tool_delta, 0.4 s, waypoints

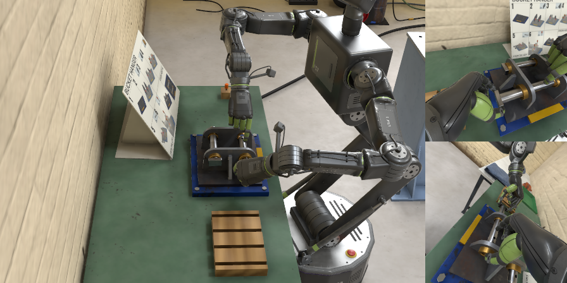R 140 1108 1490, 1 100 -2, 6 -2 -100, 40, tips 15 9 125, 15 85 126, 6 44 74, -10 40 66, -22 39 60. L 145 1134 1313, 3 81 58, 100 -7 5, 23, tips 14 -20 124, 14 -71 125, 7 -45 62, -10 -43 56, -22 -42 51. Base. Camera 2072, 2 61 79, 100 -3 0

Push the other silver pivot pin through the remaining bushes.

R500500500500500500501t500500500i500500500m500500500r500500500l501500499 L510500507500500500485t505470491i505530490m500501501r500500500l501500500 B500500500
